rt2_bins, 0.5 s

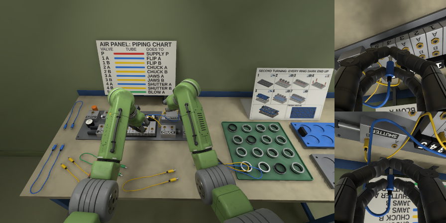R 707 -23 174, 56 18 -81, -31 95 0, 0, tips 19 -7 146, 18 5 146, -18 11 146, -18 -12 147. L 612 130 124, 28 -13 -95, 42 91 0, 0, tips 18 5 146, 18 -8 146, -18 -12 146, -18 12 146. Base. Head 0 46. Camera 115 1 744, 70 0 -72, 0 -100 0

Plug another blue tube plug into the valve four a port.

0 128 128 128 128 128 128 255 128 128 128 128 128 128 128 128 128 128 128 128 128 128 128 128 128 128 255 128 128 128 128 128 128 128 128 128 128 128 128 143 128 128 128 128
